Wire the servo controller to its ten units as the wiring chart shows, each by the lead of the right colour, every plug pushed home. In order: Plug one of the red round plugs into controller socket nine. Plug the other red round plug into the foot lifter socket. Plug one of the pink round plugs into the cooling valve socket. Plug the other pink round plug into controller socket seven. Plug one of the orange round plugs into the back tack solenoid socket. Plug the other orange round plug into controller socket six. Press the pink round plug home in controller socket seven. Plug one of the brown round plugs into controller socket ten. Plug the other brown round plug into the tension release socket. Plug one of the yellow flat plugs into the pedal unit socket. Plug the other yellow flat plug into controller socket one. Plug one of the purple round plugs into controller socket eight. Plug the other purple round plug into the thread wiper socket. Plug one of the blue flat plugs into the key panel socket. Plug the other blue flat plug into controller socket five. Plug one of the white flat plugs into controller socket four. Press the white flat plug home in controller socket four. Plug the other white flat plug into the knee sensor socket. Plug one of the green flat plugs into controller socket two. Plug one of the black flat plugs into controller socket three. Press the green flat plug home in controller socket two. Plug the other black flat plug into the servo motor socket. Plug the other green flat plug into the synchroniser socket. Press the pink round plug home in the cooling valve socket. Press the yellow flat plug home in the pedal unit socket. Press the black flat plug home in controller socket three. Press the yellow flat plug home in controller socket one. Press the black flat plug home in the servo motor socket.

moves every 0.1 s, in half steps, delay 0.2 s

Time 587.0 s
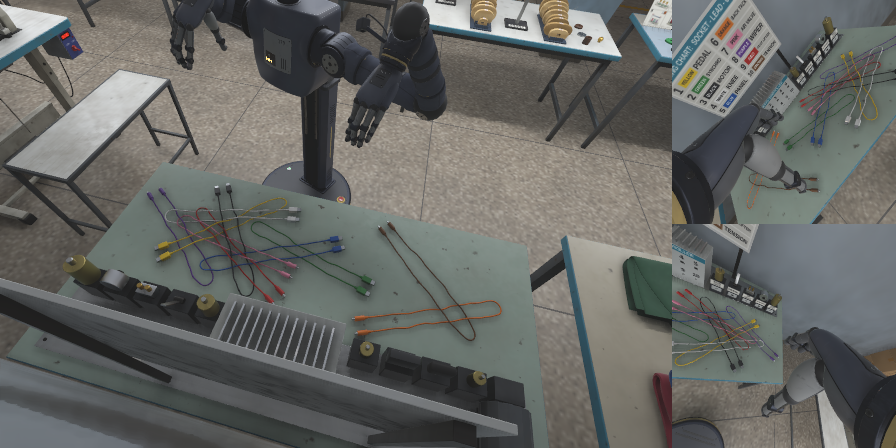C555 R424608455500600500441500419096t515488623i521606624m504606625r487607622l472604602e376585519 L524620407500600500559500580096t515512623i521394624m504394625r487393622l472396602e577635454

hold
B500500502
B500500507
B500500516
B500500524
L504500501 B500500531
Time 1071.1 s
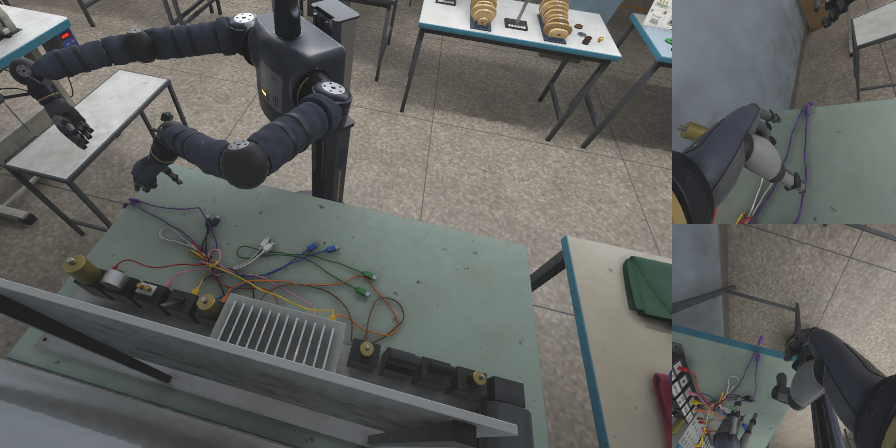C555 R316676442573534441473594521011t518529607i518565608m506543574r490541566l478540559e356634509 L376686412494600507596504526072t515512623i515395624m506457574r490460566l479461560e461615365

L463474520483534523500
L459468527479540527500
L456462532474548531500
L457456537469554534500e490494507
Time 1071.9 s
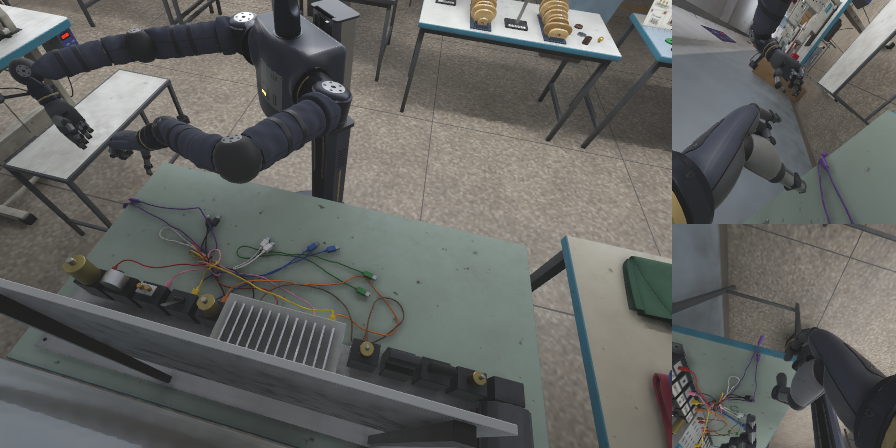C555 R316676442573534441473594521011t518529607i518565608m506543574r490541566l478540559e356633509 L357670425450586487579539453072t515512623i515395624m506457574r490460566l479461560e457613368

L490460569442574549500
L502468574436576549500
L512476575432580551500
L521490572428582552500
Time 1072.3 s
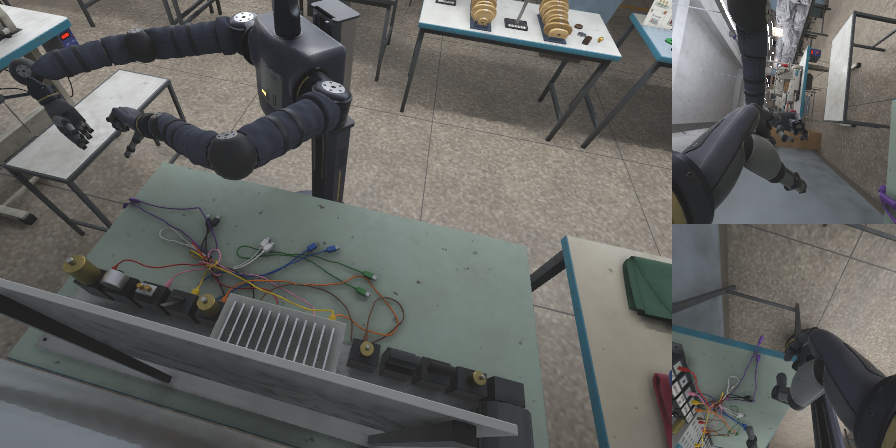C555 R316676442573534441473594521011t518529607i518565608m506543574r490541566l478540559e356633509 L354660441418557493527526407072t515512623i515395624m506457574r490460566l479461560e455613370

L529504564425582552500
L535518553422582552500e486498514
L539530540421582550500e486502514
L539542526419582546500e484500515
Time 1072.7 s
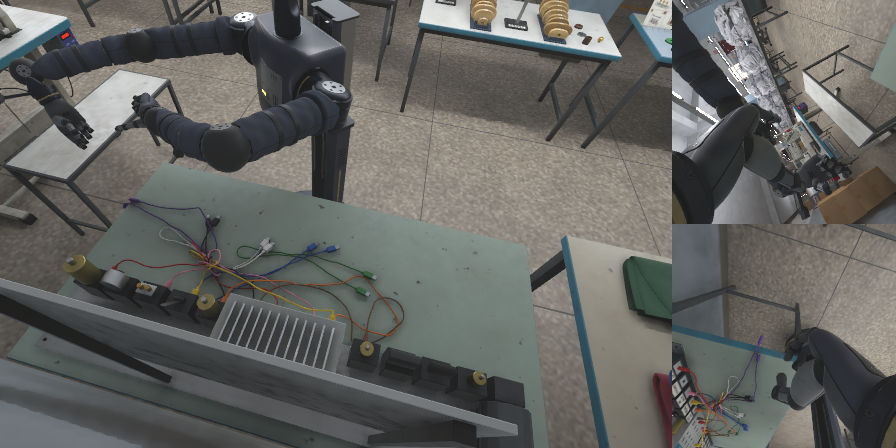C555 R316676442573534441473594521011t518529607i518565608m506543574r490541566l478540559e356634509 L359659456407526525467470410072t515512623i515395624m506457574r490460566l479461560e451611373

L535548507418582545500e484494515
L531556489418580542500e484494515
L524558473418576536500e483494517
L516554456418570531500e483494517
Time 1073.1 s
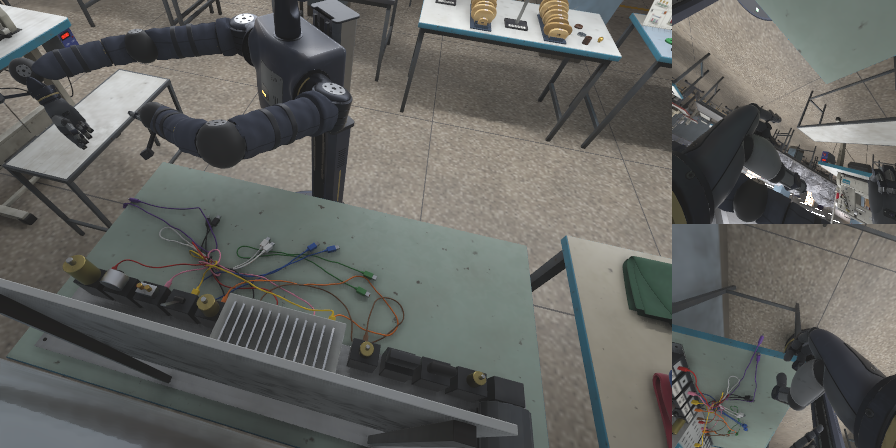C555 R316676442573534441473594521011t518529607i518565608m506543574r490541566l478540559e356634510 L368669460426524563450417474072t515512623i515395624m506457574r490460566l479461560e448611376

L509546443419566526500e484492518
L500538435421562519500e486494517
L493526428422556515500e486494517
L488516425426550514500e487494515
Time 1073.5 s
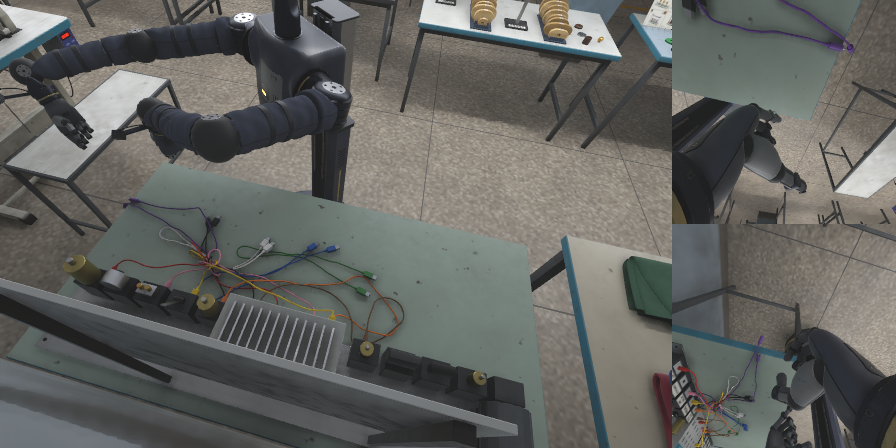C555 R316676442573534441474594521011t518529607i518565608m506543574r490541566l478540559e356634509 L371681448455554571474416547072t515512623i515395624m506457574r490460566l479461560e445610379

L483506424429544511500e489494514
L481496426433536507500e489496514
L481486432441530505500e489496514
L483482441446524503500e491496511
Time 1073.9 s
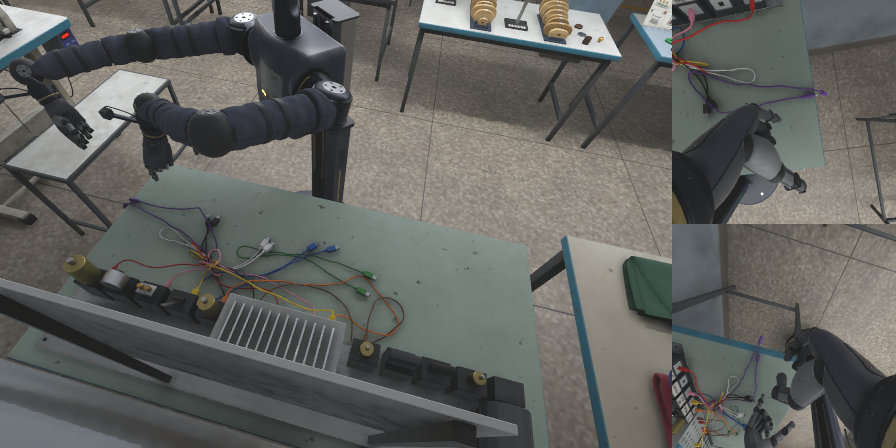C555 R316676442573534441473594521011t518529607i518565608m506543574r490541566l478540559e356633509 L368683431470583547503451587072t515512623i515395624m506457574r490460566l479461560e443609382

L485478448452520503500e491496511
L486478457459516501500e493498510
L489478463467510501500e494498508
L492482472473508501500e497500506
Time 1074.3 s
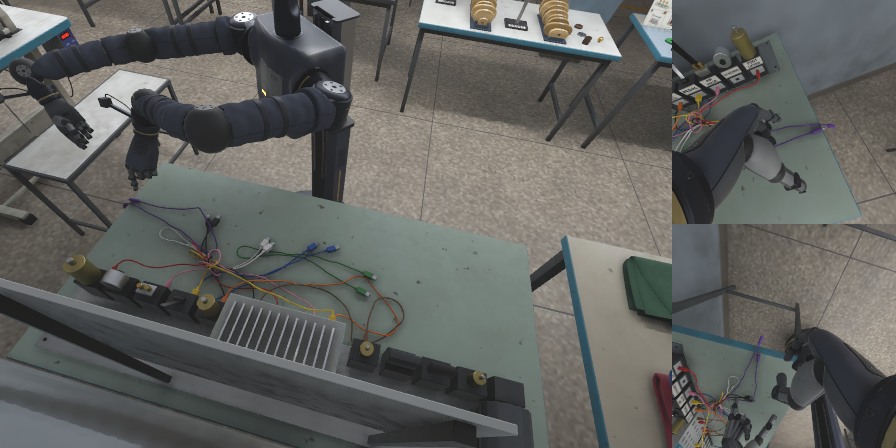C555 R316676442573534441473594521011t518529607i518565608m506543574r490541566l478540559e356633509 L365680418475595520519485597072t515512623i515395624m506457574r490460566l479461560e441609384

L494486480482506501500e497500506
L497492489489502500500e497500503
hold
hold
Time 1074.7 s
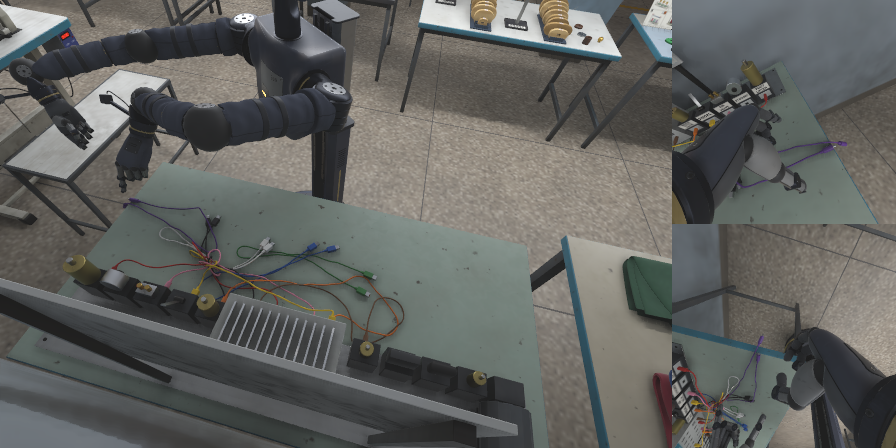C555 R316676442573534441474594521011t518529607i518565608m506543574r490541566l478540559e356634509 L364676413475597507523499597072t515512623i515395624m506457574r490460566l479461560e441608385

hold
hold
L496506501t500488502i500506502
L490514501t500484501i499511502
L484524504t500485498i500512501
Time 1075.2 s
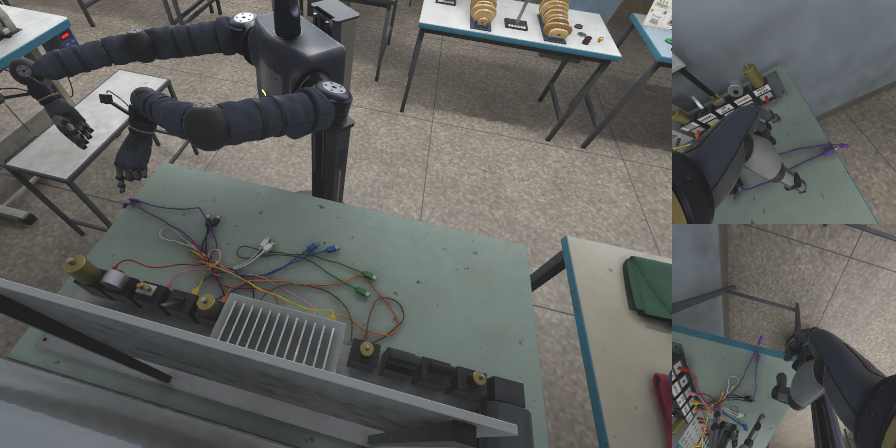C555 R316676442573534441474594521011t518529607i518565608m506543574r490541566l478540559e356633509 L364677413475597506522500597071t515512623i515395624m506457574r490460566l479461560e441609385

L480532506t500490492i500511496
L474540508499500501500t501489484i500509491
L470546510t501491486i501512483
L467546510t501488490i501511486
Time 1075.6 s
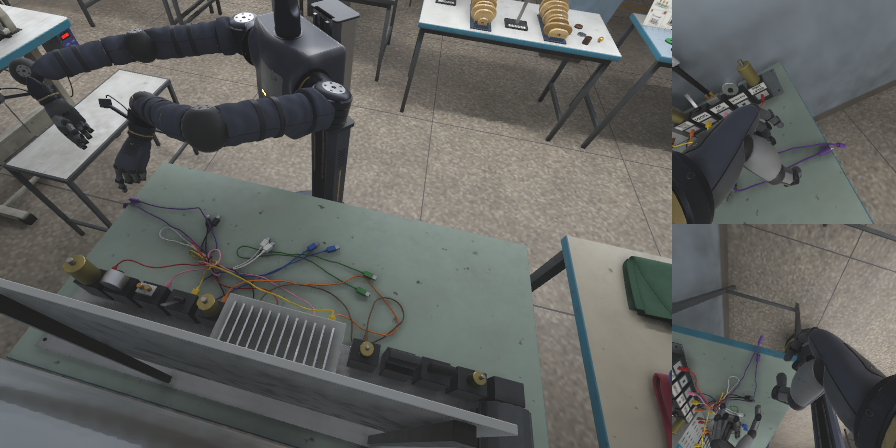C555 R316676442573534441473594521011t518529607i518565608m506543574r490541566l478540559e356633509 L360682414475597506523500597043t515492619i515412623m506457574r490460566l479461560e437613388

L466546508t501489496i501510492e480546523
L467546510t501490498i501510498e484560518
L472548508t500496500i500503500e486566517
Re501498499 L476552507t500500499i501503498m500500499r500500499l500500499e490564515
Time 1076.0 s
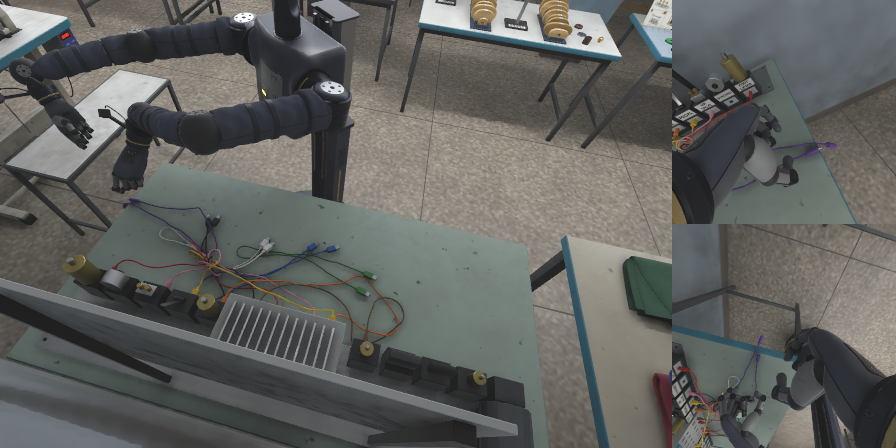C555 R316676442573534441473594521011t518529607i518565608m506543574r490541566l478540559e356634510 L353693416475597506522500597021t517477606i516427608m506457574r490460566l479461560e432623393

L482554504t500504500i501503500m499500500r500499500e494564514
L487550501t500499500i500505500r500499500e500558511
L490540501t500497501i500504501m500500501r500500501e503550509
L494528500t500496500e503536506
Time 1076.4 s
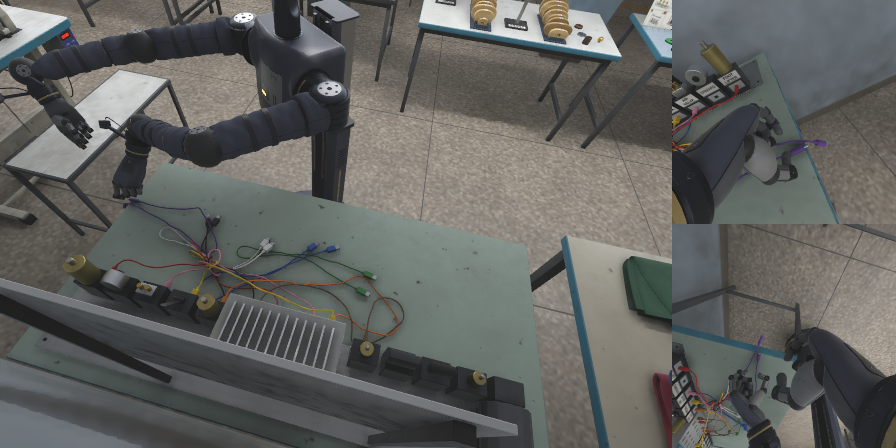C555 R316676442573534441473594521011t518529607i518565608m506543574r490541566l478540559e356634509 L348704417475597506522500597018t517477606i518432607m506457574r490460566l479461559e431637397

L499522501t500497500i500501500l500500501e504528501
Lt500496498i501506498m500500498r500500498l500500499e503512500
L500502500t500499500i500501500m500499500r500500499l500500501
Lt501498499i501503499m500500499l500499500
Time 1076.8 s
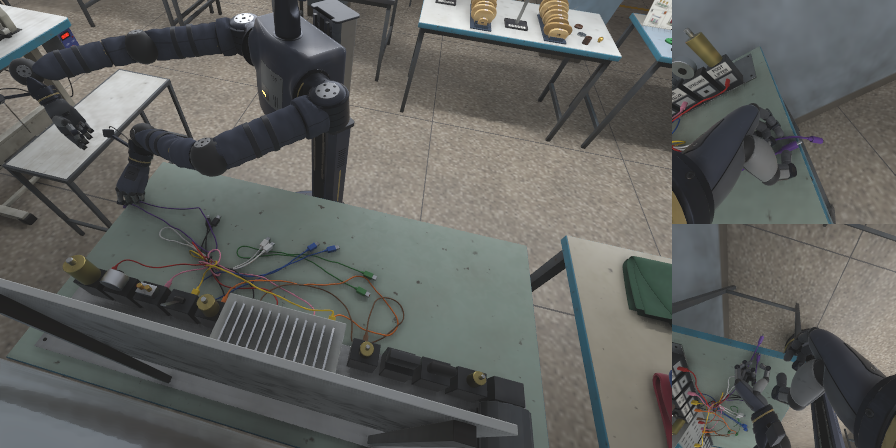C555 R316676442573534441473594521011t518529607i518565608m506543574r490541566l478540559e356634509 L347709417475597506523500597012t517472606i517435608m506457574r490460566l479461559e431643398

Lt501501501i500497501m500500501r500500501l500500501
L500500500t500498501i500500501
L500502500500502500500t500498500i500503500r499500500l500500499
L503504500t500498500i500501500l501500500e506514497
L503506500e506520497
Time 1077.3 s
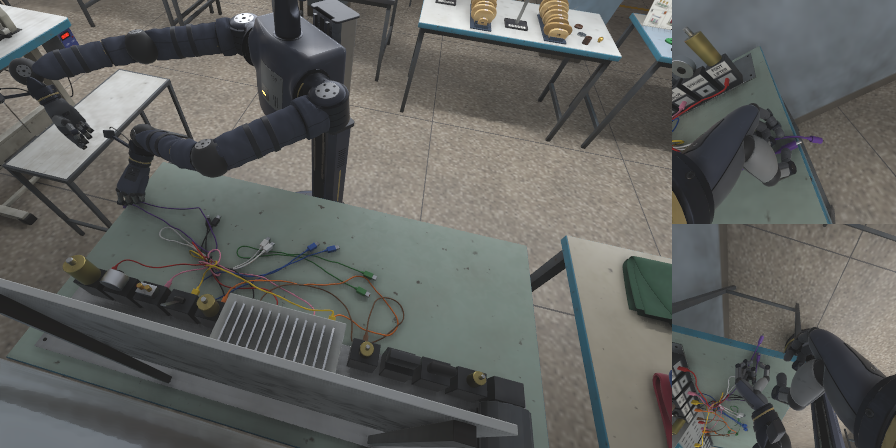C555 R316676442573534441473594521011t518529607i518565608m506543574r490541566l478540559e356634509 L347709417475597506523500597008t518470607i518436608m506457574r490460566l479461560e431643398

L501508501e506520500
L501510501r501500500e506518500
L501508501e507516499
L501506501501502501500e506518497
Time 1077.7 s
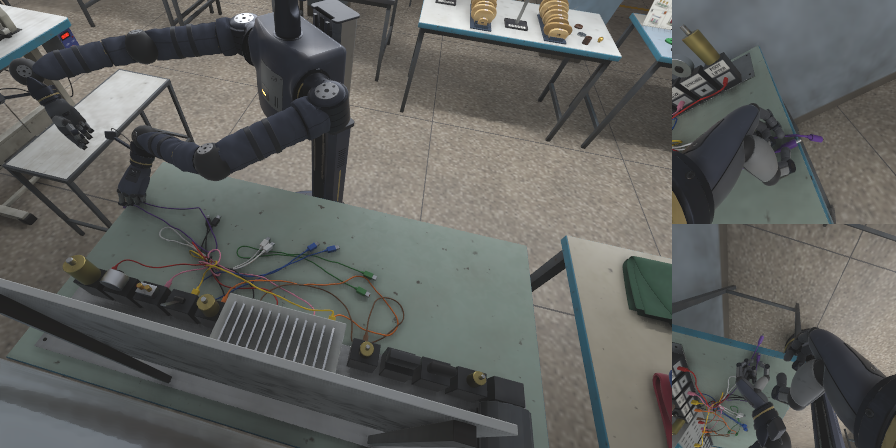C555 R316676442573534441474594521011t518529607i518565608m506543574r490541566l478540559e356634509 L347711417475597506523500597007t518469606i518437608m506457574r490460566l479461560e432647398

L500504500e504514499
L500502500500500500500e503508500
hold
hold
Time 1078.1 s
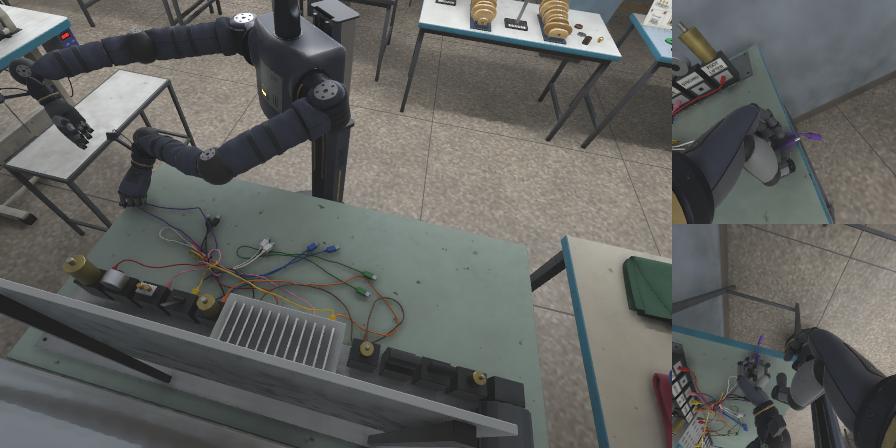C555 R316676442573534441473594521011t518529607i518565608m506543574r490541566l478540559e356634509 L347712417475596507524500597007t518468606i518437608m506457574r490460566l479461560e433650398

hold
hold
L501502499
L500506500
L500506500
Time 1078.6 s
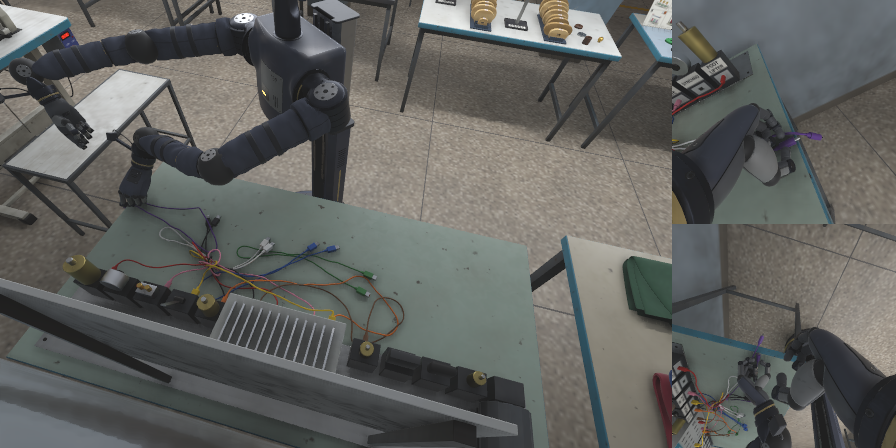C555 R316676442573534441473594521011t518529607i518565608m506543574r490541566l478540559e356634509 L347712417475597506524500597007t518468606i518437608m506457574r490460566l479461560e433650398

L500504500
L501504499
L503506500
L501506501
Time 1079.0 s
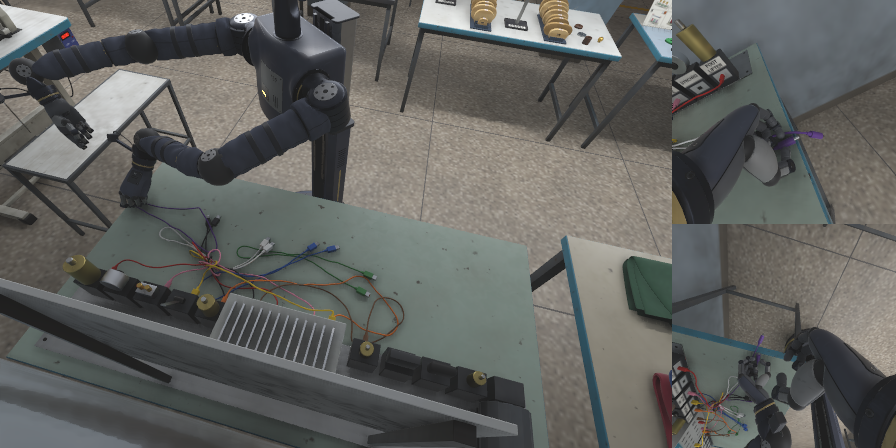C555 R316676442573534441473594521011t518529607i518565608m506543574r490541566l478540559e356634509 L347713417475597506524500597007t518468606i518437608m506457574r490460566l479461560e433651398

L501504501
L500504500
L500506500
L500506500
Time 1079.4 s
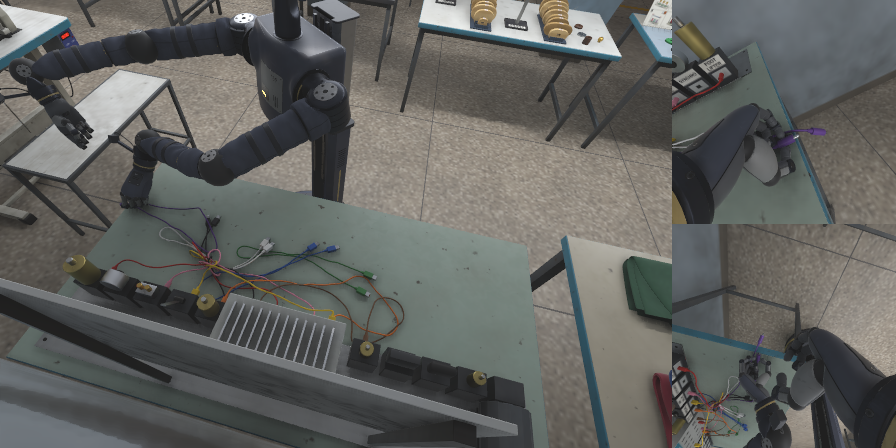C555 R316676442573534441473594521011t518529607i518565608m506543574r490541566l478540559e356634509 L347715417475597506524500597007t518468606i518437608m506457574r490460566l479461560e433651398

L501506501
L500500500i499500501
hold
hold
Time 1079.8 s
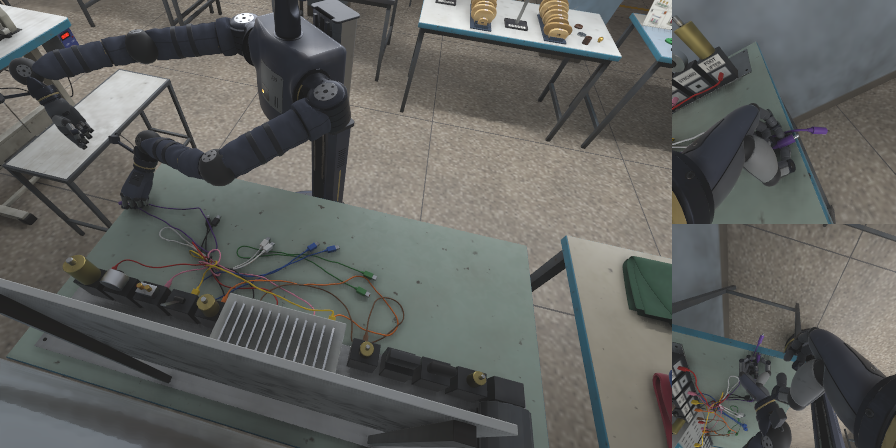C555 R316676442573534441473594521011t518529607i518565608m506543574r490541566l478540559e356634509 L347715417474596506524500597006t518468606i518437607m506457574r490460566l479461560e433651398

hold
hold
hold
Lt500495500i501505500
L501502501
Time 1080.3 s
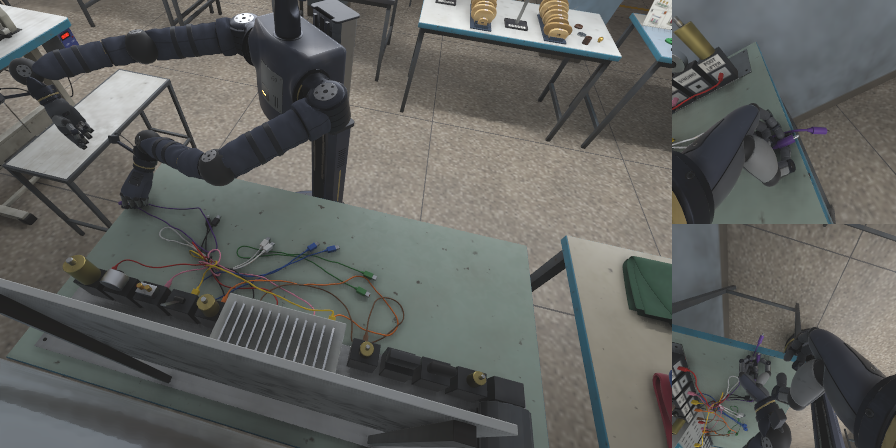C555 R316676442573534441473594521011t518529607i518565608m506543574r490541566l478540559e356634509 L347715417475597506524500597006t518468606i518438608m506457574r490460566l479461560e433651398

Li501505500
Lt500501499i500502499
L500502503t500493495i501509495m500500498r500500498l500500498
Lt502486492i503515491m500500497r500500497l500500497
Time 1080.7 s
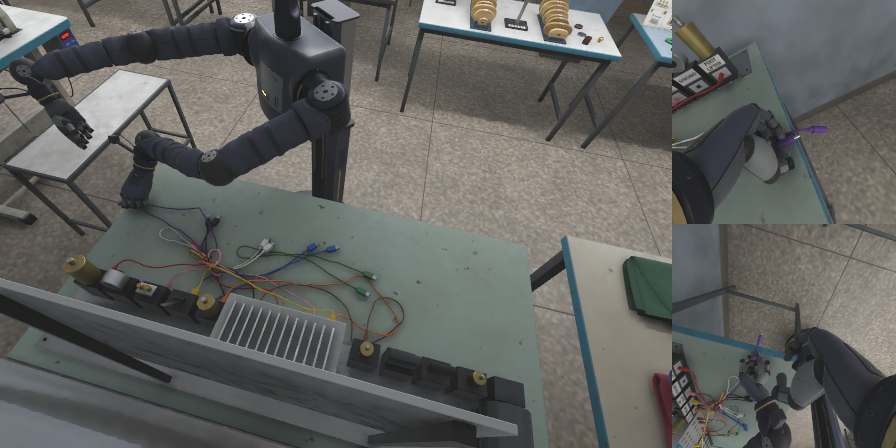C555 R316676442573534441473594521011t518529607i518565608m506543574r490541566l478540559e356634509 L347715417474596506524500597001t518465607i519441608m506457574r490460566l479461560e433651398

Lt503482490i504517489m500500497
Lt502483490m500500497r500500497l501500497
Li504517489m500500497r500500497
Lt502482489m500500497l501499498
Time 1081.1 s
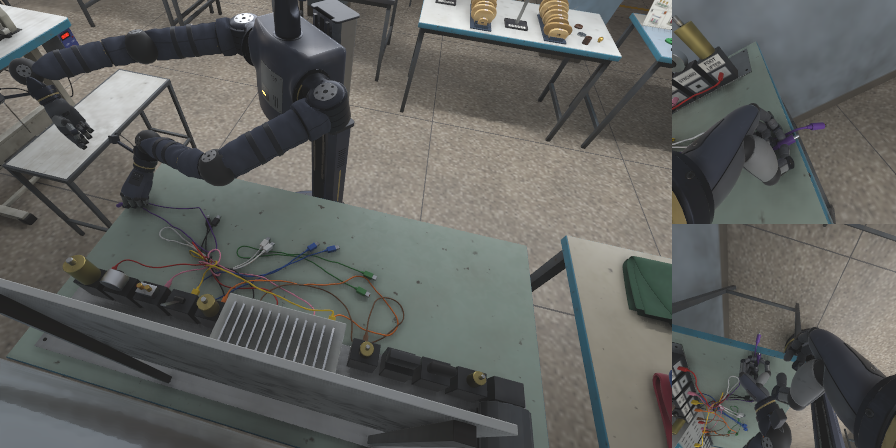C555 R316676442573534441473594521011t518529607i518565608m506543574r490541566l478540559e356634509 L347715417475597506524500597000t518464606i518442607m506457571r491460563l479461557e433651398

Li504518489m500500497r499500497l500500498
hold
Lm500500497r500499497l500500498
hold
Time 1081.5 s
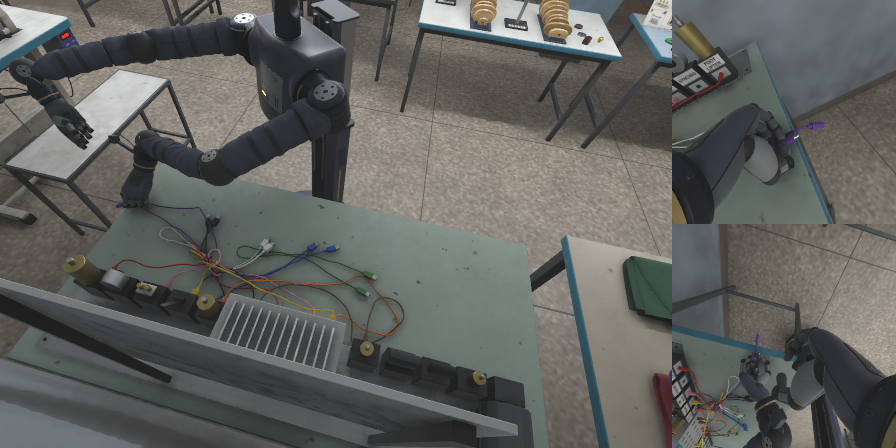C555 R316676442573534441473594521011t518529607i518565608m506543574r490541566l478540559e356634509 L347715417475597506524500597000t518464606i518442608m506457567r490460559l479461554e433651398

hold
Lm500499498r499499499l500499499
L503502500
L507502499
L510502499m500499499r500499499l500499499
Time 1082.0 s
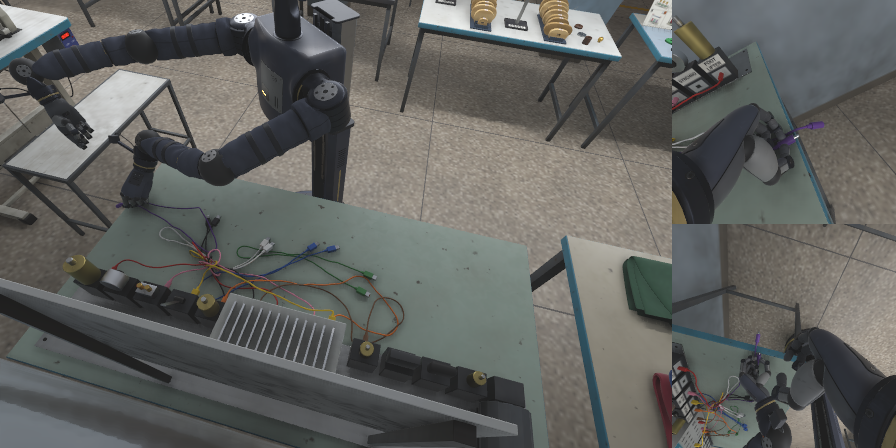C555 R316676442573534441473594521011t518529607i518565608m506543574r490541566l478540559e356634509 L347715418475597506524500597000t518464606i518442608m506456564r490459557l479460552e433651398

L514502497
L518502496
L520502494
L523502494
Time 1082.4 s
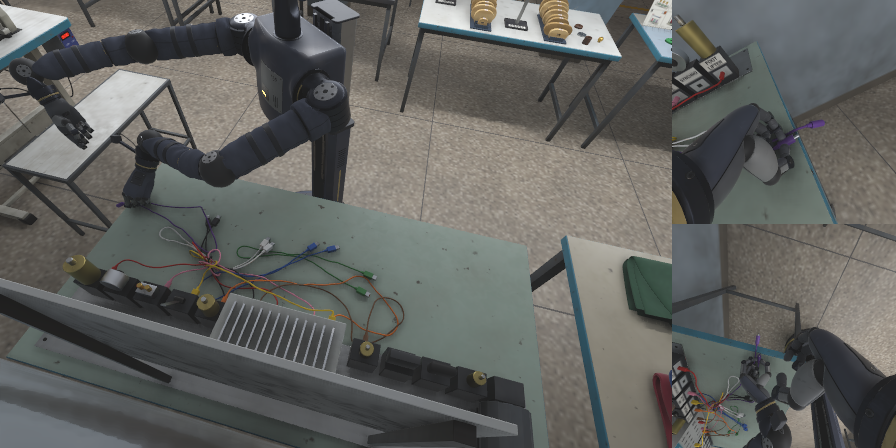C555 R316676442573534441474594521011t518529607i518565608m506543574r490541566l478540559e356634509 L349715418474596506524500597000t518464606i518442608m506455562r490458556l478459551e434651396

L525502494
L528502495
L528502495
L530502493
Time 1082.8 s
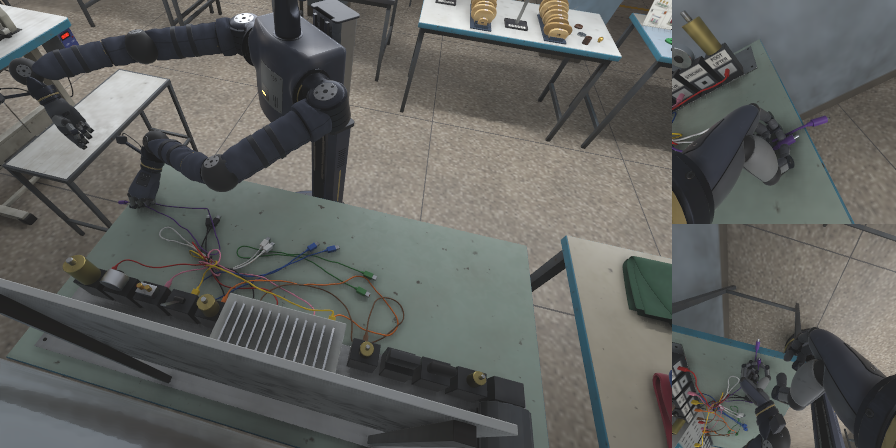C555 R316676442573534441474594521011t518529607i518565608m506543574r490541566l478540559e356634509 L354715417474596506524500597000t518464606i518442608m506455562r490458556l478459551e437651392

L530500493
L528502495
L528502495
L530502496
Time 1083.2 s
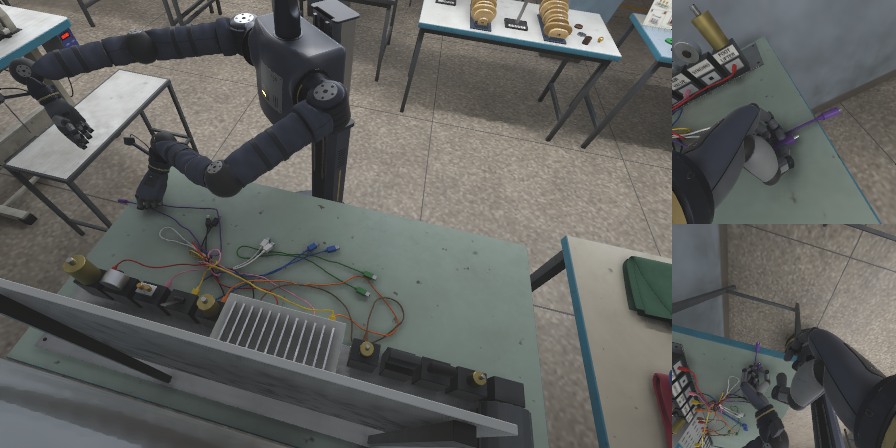C555 R316676442573534441474594521011t518529607i518565608m506543574r490541566l478540559e356634509 L360715416474596506524500597000t518464606i518443608m506455562r490458556l478459551e440651387

L530502496
L530502496
L528502495
L528502495
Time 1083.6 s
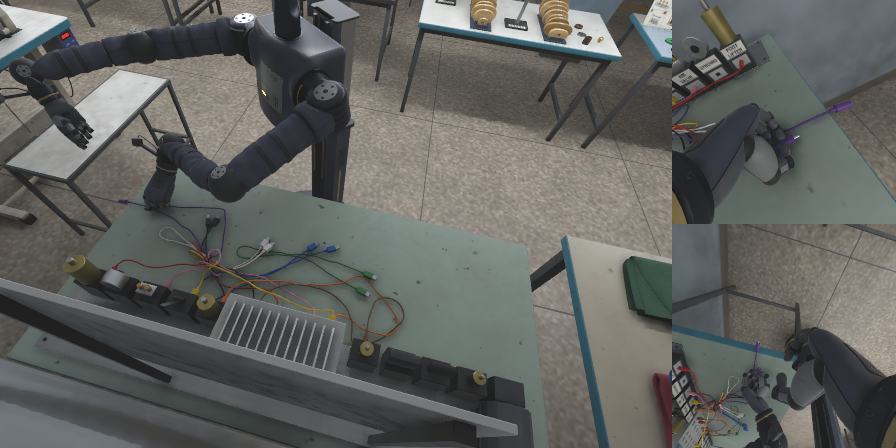C555 R316676442573534441474594521011t518529607i518565608m506543574r490541566l478540559e356634509 L366715415474596506524500597000t518464606i518443608m506455562r490458556l478459551e443651383

L530502496
L530502496
L528502497
L527502496
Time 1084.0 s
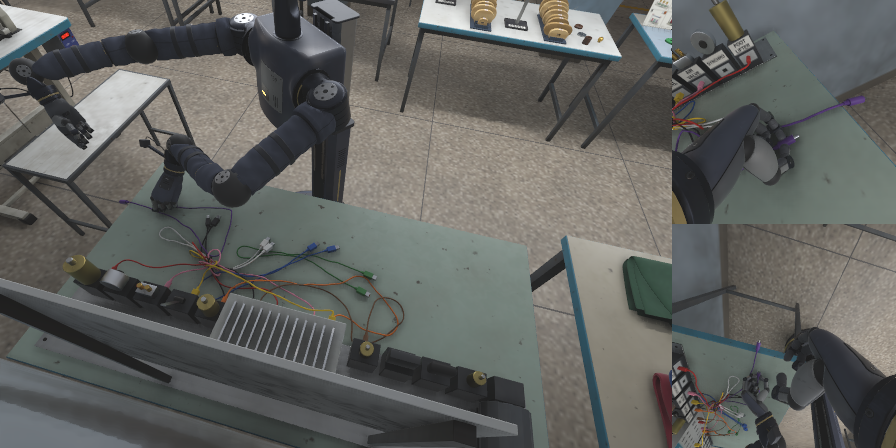C555 R316676442573534441474594521011t518529607i518565608m506543574r490541566l478540559e356634509 L372715414474596506524500597000t518464606i518443608m506455562r490458556l478459551e446651380

L528502497
L530502496
L530502496
L528502495
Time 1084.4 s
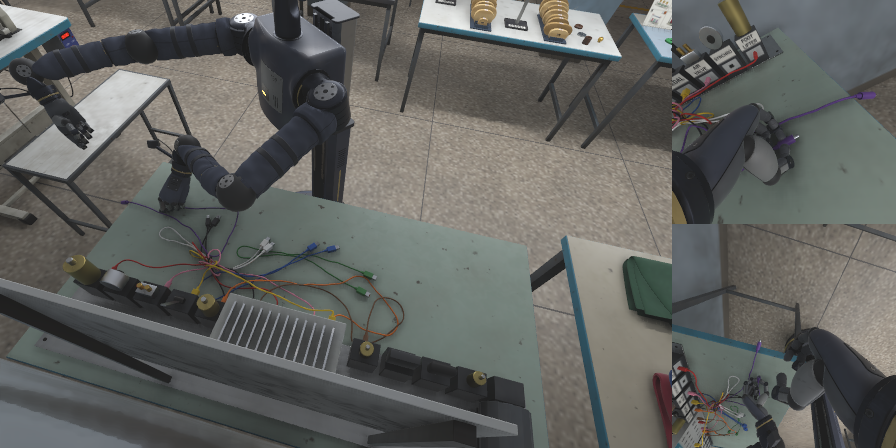C555 R316676442573534441474594521011t518529607i518565608m506543574r490541566l478540559e356634509 L378715414474596506524500597000t518464606i518443608m506455562r490458556l478459551e449651377

L528502495
L530502496
L530502496
L528502497
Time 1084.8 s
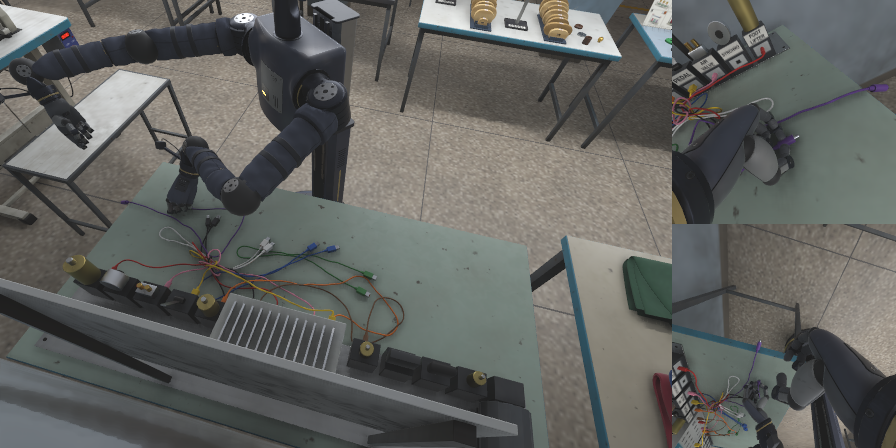C555 R316676442573534441474594521011t518529607i518565608m506543574r490541566l478540559e356634509 L384715413474596506524500597000t518464606i518443608m506455562r490458556l478459551e453651374

L524502496
L513502499
hold
hold
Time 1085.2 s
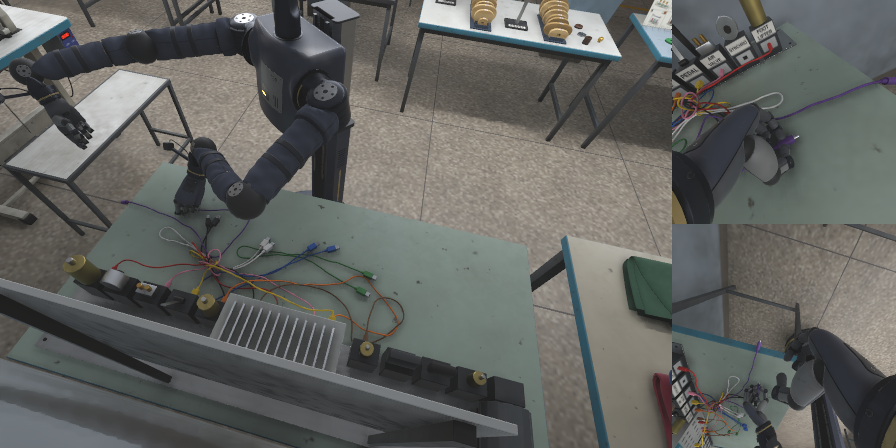C555 R316676442573534441473594521011t518529607i518565608m506543574r490541566l478540559e356634509 L389715412474596506524500597000t518464606i518443608m506455562r490458556l478459551e455651372

L500494500
L500486500e493478499
L499474499e489462497
L501466499e493464496
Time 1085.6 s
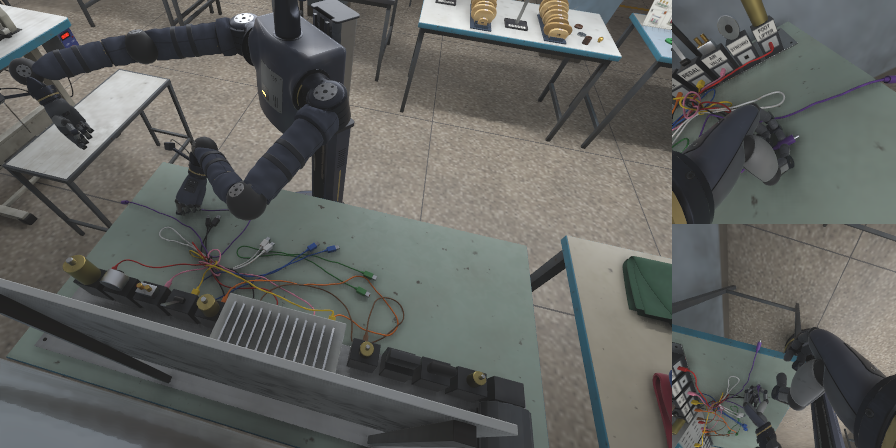C555 R316676442573534441473594521011t518529607i518565608m506543574r490541566l478540559e356634509 L390714412475597506524500597000t518464606i518443608m506455562r490458556l478459551e455650372

L509462497500498500500
L514460494500496500500
L520460492499496499500e504464490
L524462490499494499500e503452489
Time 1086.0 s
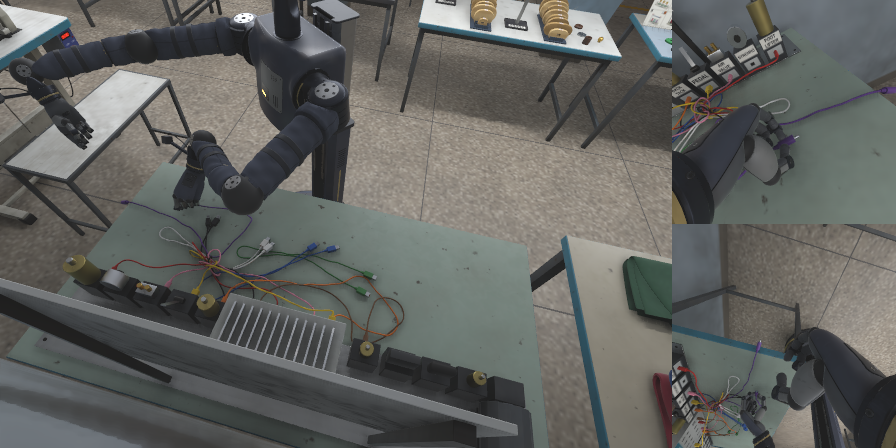C555 R316676442573534441474594521011t518529607i518565608m506543574r490541566l478540559e356634509 L391706411474596506522500597000t518464606i518443608m506455562r490458556l478459551e455643370

L523462489500494500500e507456487
L524462490501494499500
L521464490501494499500e511468492
Re500496500 L520474492e506460494
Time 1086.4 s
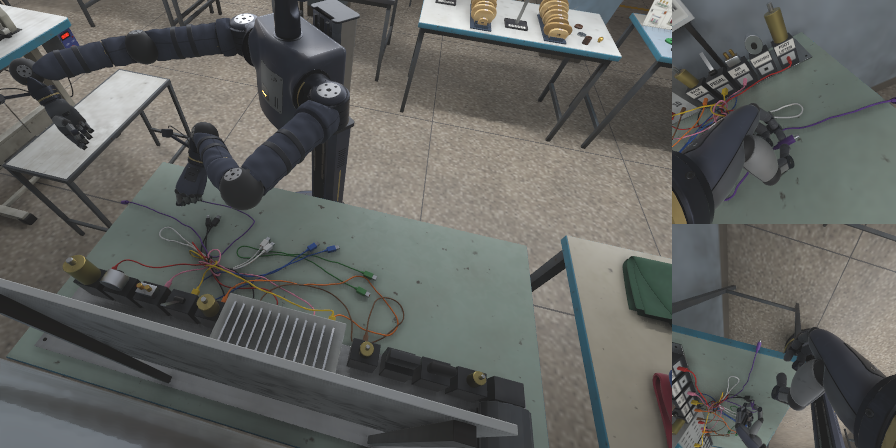C555 R316676442573534441474594521011t518529607i518565608m506543574r490541566l478540559e356635509 L396698409475597505518500598000t518464606i518443608m506455562r490458556l478459551e457635367

L513482493499498499500e503468494
L510488496499498499500
hold
hold
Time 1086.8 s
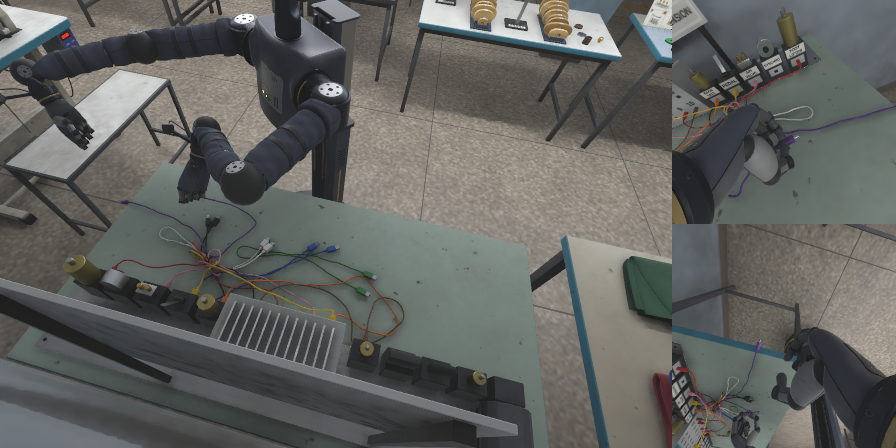C555 R316676442573534441473594521011t518529607i518565608m506543574r490541566l478540559e356634509 L399693408475597504516500599000t518464606i518443608m506455562r490458556l478459551e458629366

L500498500
hold
hold
hold
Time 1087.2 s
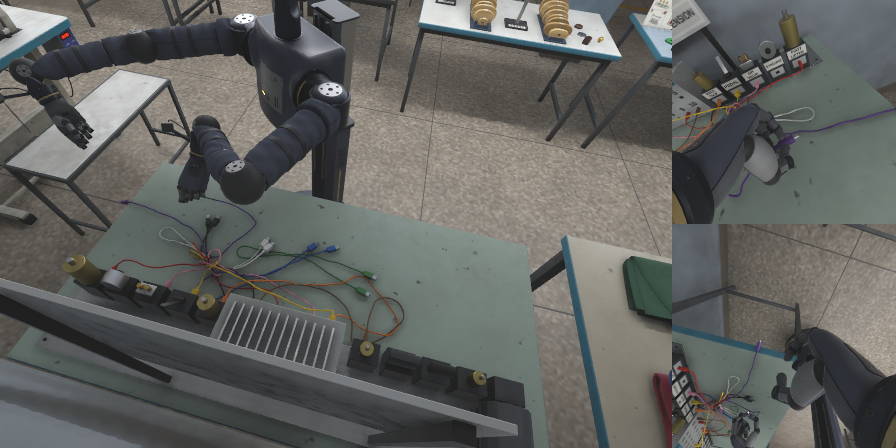C555 R316676442573534441473594521011t518529607i518565608m506543574r490541566l478540559e356634509 L399693408475597504516500599000t518464606i518443608m506455562r490458556l478459551e458629366

B500500505
B500500519
L501500499 B500500537
R503498494 L504500496 B500500552
R504498493 B500500558
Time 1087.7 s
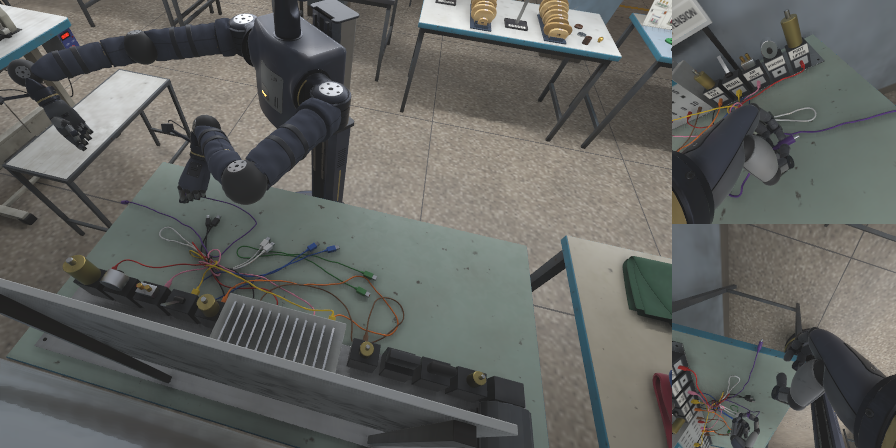C555 R318676437575534443473594520011t518529607i518565608m506543574r490541566l478540559e355634503 L402693405475597503513501599000t518464606i518443608m506455562r490458556l478459551e464629365

B500500554
B500500542
B500500524
hold
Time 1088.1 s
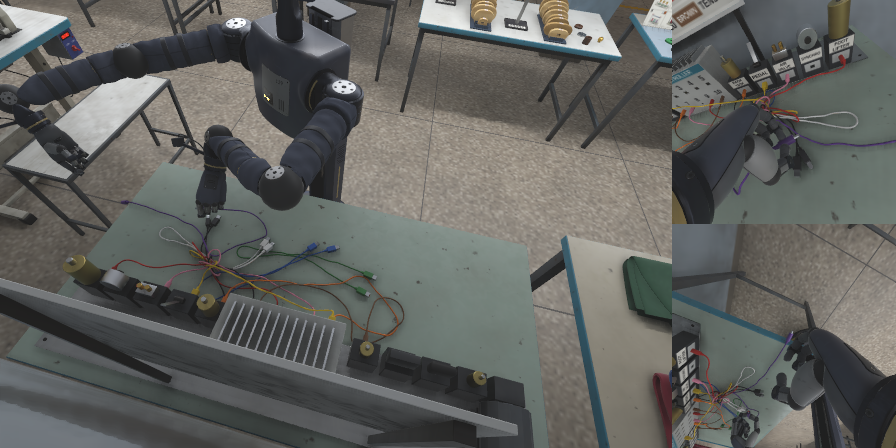C555 R329676410583534456470594516011t518529607i518565608m506543574r490541566l478540559e355634482 L418693392475597499497500600000t518464606i518443608m506455562r490458556l478459551e485629363

R496500504 L497500503
hold
hold
R503500500
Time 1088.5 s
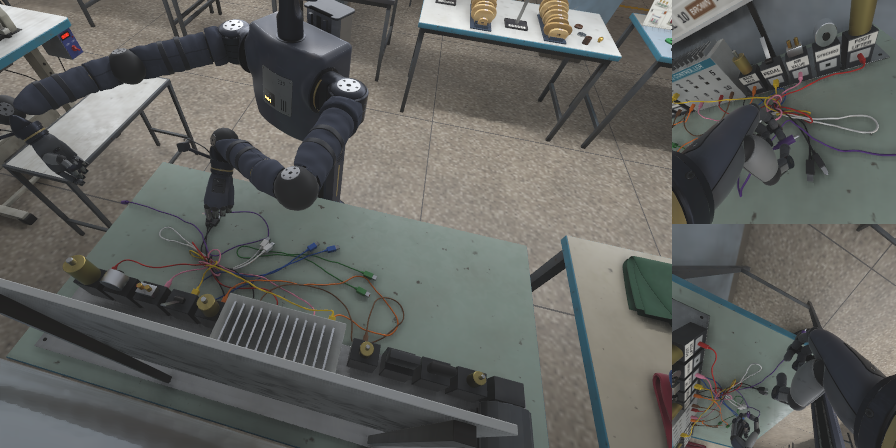C555 R331676406584534458469594515011t518529607i518565608m506543574r490541566l478540559e355634481 L420693391475597498494500600000t518464606i518443608m506455562r490458556l478459551e486629363

L500500500
hold
hold
R500500500
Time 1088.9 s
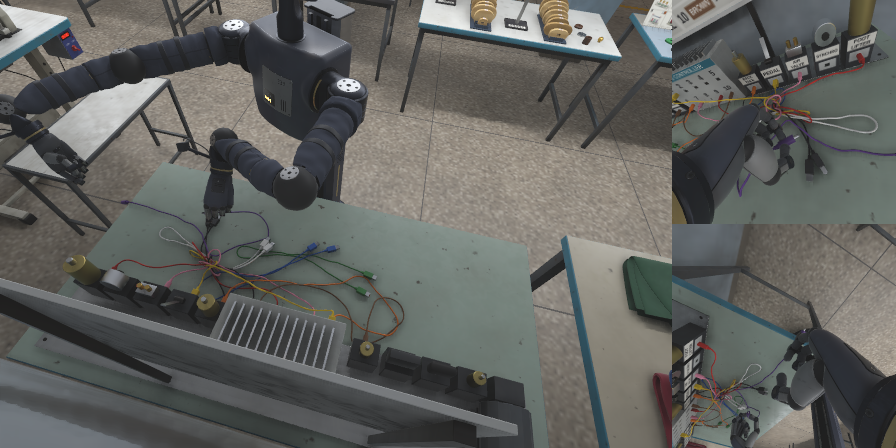C555 R331676406584534458469594515011t518529607i518565608m506543574r490541566l478540559e355634481 L420693391475597498494500600000t518464606i518443608m506455562r490458556l478459551e486629363

hold
L506498497
L514496492500498500500
L527492482500494500500
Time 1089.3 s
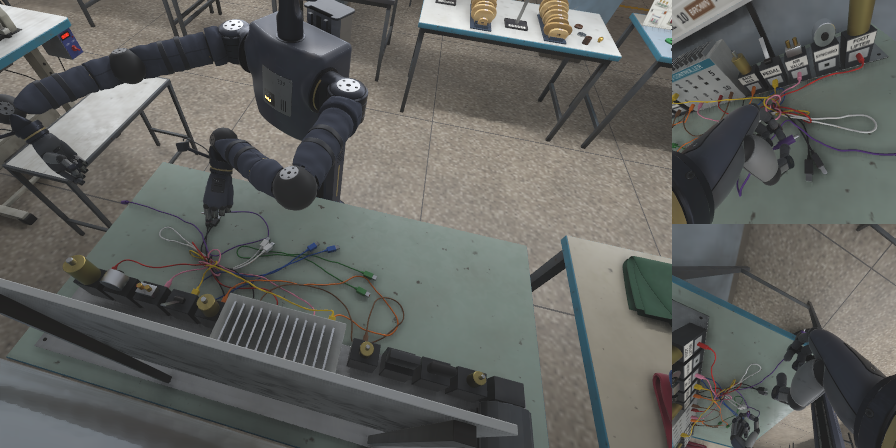C555 R331676407584534458470594515011t518529607i518565608m506543574r490541566l478540559e355634481 L420693391475597498494500600000t518464606i518443608m506455562r490458556l478459551e486629363

L538490473500492500500
L548488466500490500500
L557488461500490500500
L562486458500488500500
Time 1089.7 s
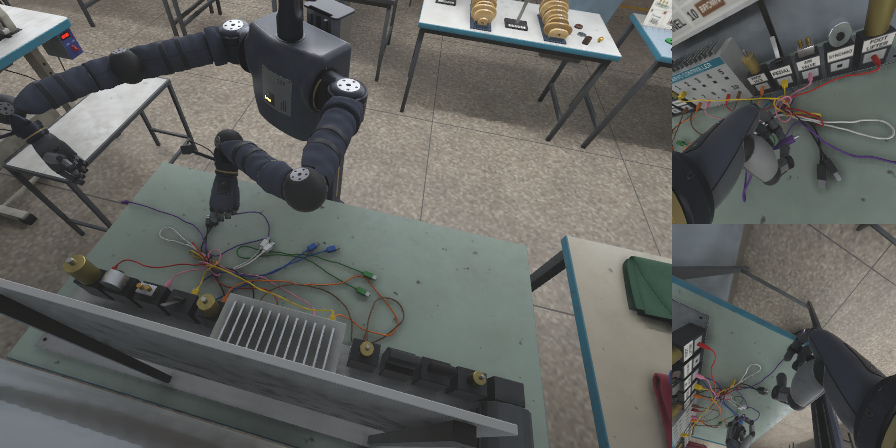C555 R331676407584534458470594515011t518529607i518565608m506543574r490541566l478540559e355634481 L428691386475597497489500599000t518464606i518443608m506455562r490458556l478459551e494627361

L564484457500488500500
L564484457500486500500
L567484457500486500500
L568486458500488500500
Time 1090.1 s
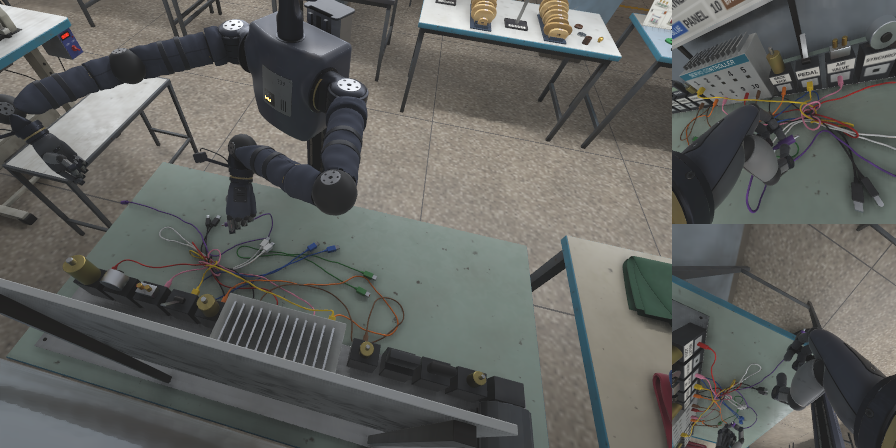C555 R331676406584534458470594515011t518529607i518565608m506543574r490541566l478540559e355634481 L441688376475597495480500598000t518464606i518443608m506455562r490458556l478459551e511625358

L568488461500488500500
L569492465500488500500
L572496471499488499500
L574500472499488499500
